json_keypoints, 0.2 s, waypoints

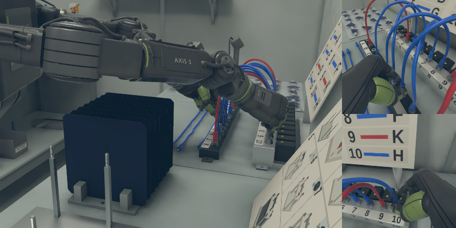R 717 -119 105, 24 61 -75, 93 -37 -1, 0, tips 15 36 124, 16 56 125, 7 45 63, -10 43 56, -22 41 51. L 612 3 80, 50 -32 -80, -53 -85 1, 0, tips 16 -37 124, 16 -58 126, 7 -45 63, -10 -43 56, -22 -42 51. Base. Camera 475 -964 391, 1 95 -31, 100 0 2
{"right": {"points": [688.0, -192.6, 195.8, 707.3, -115.5, 105.3, 725.9, -123.0, 105.1], "thumb": [15.4, 35.7, 123.8], "index": [16.0, 56.2, 125.0], "middle": [6.7, 44.8, 63.1], "ring": [-10.2, 42.7, 56.2], "little": [-21.7, 41.4, 50.9]}, "left": {"points": [551.9, 41.4, 176.0, 606.6, -5.5, 79.6, 617.3, 11.4, 79.5], "thumb": [15.8, -37.3, 124.2], "index": [15.7, -58.3, 126.1], "middle": [6.7, -45.0, 62.8], "ring": [-10.1, -42.7, 55.7], "little": [-21.8, -41.7, 50.8]}, "base": [0.0, 0.0, 0.000]}

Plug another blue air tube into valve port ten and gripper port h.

{"right": {"points": [689.7, -192.8, 188.9, 708.8, -115.7, 98.4, 727.8, -123.3, 98.2], "thumb": [17.7, 51.0, 118.6], "index": [18.3, 41.1, 119.7], "middle": [6.6, 44.8, 63.1], "ring": [-10.4, 43.0, 56.1], "little": [-20.9, 40.6, 51.4]}, "left": {"points": [551.3, 35.5, 172.9, 605.3, -7.9, 74.4, 616.0, 9.1, 74.8], "thumb": [17.4, -50.2, 120.0], "index": [17.8, -45.7, 121.8], "middle": [6.7, -45.0, 62.7], "ring": [-10.2, -42.8, 55.5], "little": [-21.1, -40.8, 51.5]}, "base": [-0.1, -0.1, -0.001]}
